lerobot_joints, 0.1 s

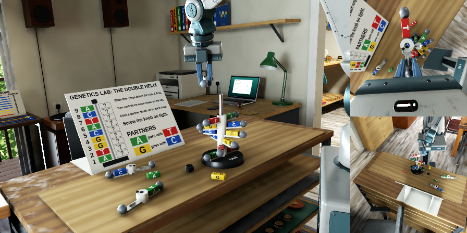R joints -49 24 -70 105 11 59 55, 512 -104 292, 6 -25 -97, -98 -21 -1, 17. Torso joints 584. Camera 182 803 401, 43 -88 -22, -90 -43 -6
{"j1.pos": -48.9, "j2.pos": 23.7, "j3.pos": -70.0, "j4.pos": 105.2, "j5.pos": 11.1, "j6.pos": 58.6, "j7.pos": 55.0, "grip.pos": 15, "t1.pos": 583.6}

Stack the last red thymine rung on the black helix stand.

{"j1.pos": -52.5, "j2.pos": 20.9, "j3.pos": -72.7, "j4.pos": 108.9, "j5.pos": 8.4, "j6.pos": 56.9, "j7.pos": 56.2, "grip.pos": 0, "t1.pos": 583.6}
